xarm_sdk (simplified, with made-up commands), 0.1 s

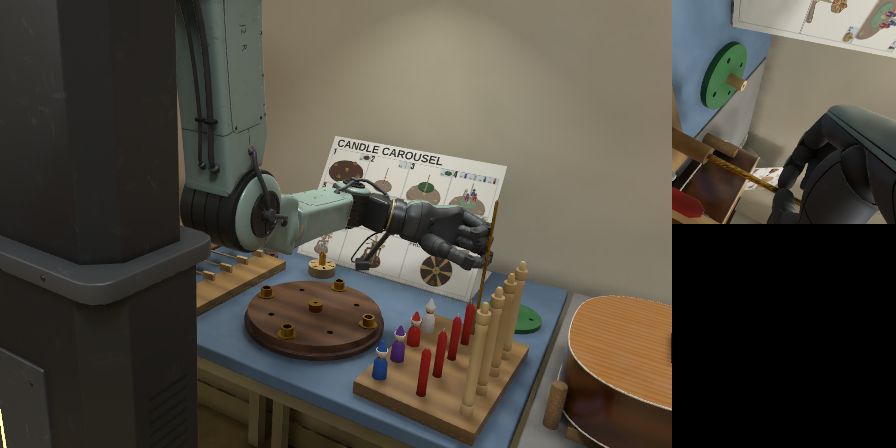R 521 -234 159, -23 -95 -22, 97 -23 0, 0, tips 22 43 129, 25 64 131, 8 52 90, -14 48 80. Base. Camera -398 -414 527, 84 44 -34, 48 -87 7
arm.set_servo_cartesian([521.1, -233.7, 158.7, -179.6, 77.3, 76.9])
arm.set_gripper_position(0)
arm.move_thumb(22.3, 43.4, 128.7)
arm.move_index(25.3, 63.9, 130.7)
arm.move_middle(8.0, 52.5, 89.6)
arm.move_ring(-13.6, 48.4, 79.9)
base.move(0.0, 0.0, 0.0)

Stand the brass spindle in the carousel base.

arm.move_thumb(22.3, 47.4, 128.7)
arm.move_index(25.5, 63.2, 130.5)
arm.move_middle(8.0, 52.5, 89.7)
arm.move_ring(-12.9, 48.3, 79.4)
